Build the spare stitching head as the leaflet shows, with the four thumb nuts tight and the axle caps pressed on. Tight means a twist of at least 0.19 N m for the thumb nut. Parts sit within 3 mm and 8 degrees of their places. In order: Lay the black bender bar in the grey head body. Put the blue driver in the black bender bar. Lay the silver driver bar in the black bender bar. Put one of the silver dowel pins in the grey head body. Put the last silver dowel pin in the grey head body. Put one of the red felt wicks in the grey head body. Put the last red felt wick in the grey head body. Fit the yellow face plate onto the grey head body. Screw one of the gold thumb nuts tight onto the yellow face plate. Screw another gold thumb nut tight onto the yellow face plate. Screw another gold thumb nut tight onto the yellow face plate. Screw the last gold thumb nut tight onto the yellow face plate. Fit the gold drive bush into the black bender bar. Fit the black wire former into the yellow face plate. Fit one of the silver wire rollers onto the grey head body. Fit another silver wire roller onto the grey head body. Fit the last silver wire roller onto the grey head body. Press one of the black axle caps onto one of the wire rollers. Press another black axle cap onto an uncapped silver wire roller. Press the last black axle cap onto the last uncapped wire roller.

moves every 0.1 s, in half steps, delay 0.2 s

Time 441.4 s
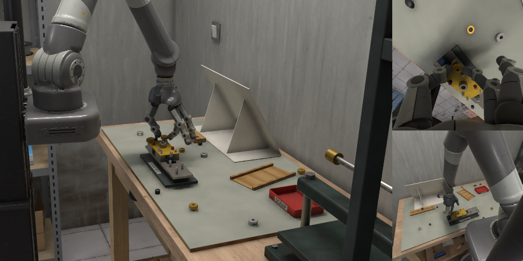C519 R478652681501600501594500467024t500474675i530595676m500522678r470599675e431501657

R500498500500436500500
R501500498500428500500
R501500498500426500500
R500500500500426500500i500501500
R500500500500426500500
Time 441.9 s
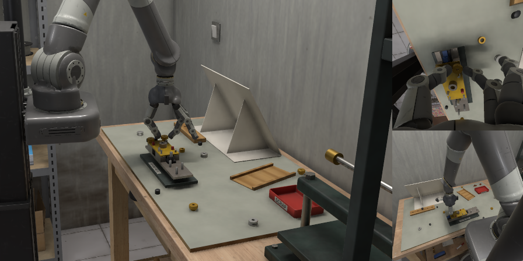C519 R479652682500600502596500528024t500475675i530600673m500523678r470603672e436500652

R500500500500428500500
R500500500500436500500
R500500500501446498500
R500500500501458498500
R500500500500472500500
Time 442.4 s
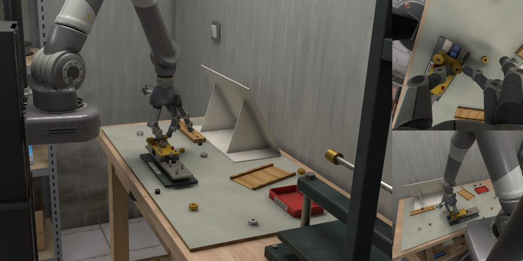C519 R479652684499600501557499582024t500475675i530600673m500523678r470604672e440499647

R500500500499488502500
hold
R500500500500500500500
hold
Rt500503500i500524484m500497500r500521485
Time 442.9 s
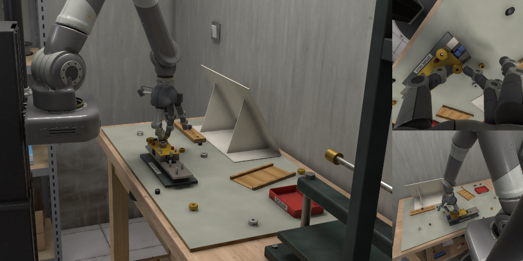C519 R479652684499600501541499591024t500475675i530600673m500523678r470604672e441500647

Rt500502500i500523485m500496499r500520486
Rt500505498i500512492m500492497r500509493
Rt500508497i500497502m500487495r500497502
R500500500500502500500i500492506r500492506
R500498500500512500500t500508498i500492506r500492506
R500498500500526500500i500492505m500488496r500492505
